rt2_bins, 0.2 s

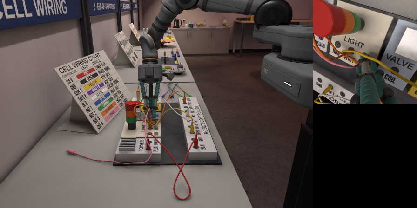R 507 -210 71, 1 45 -89, 86 -47 -22, 16. Base. Camera 474 678 475, 1 -93 -37, -100 0 -2

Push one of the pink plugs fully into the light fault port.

0 127 128 124 128 128 128 238 128 128 128
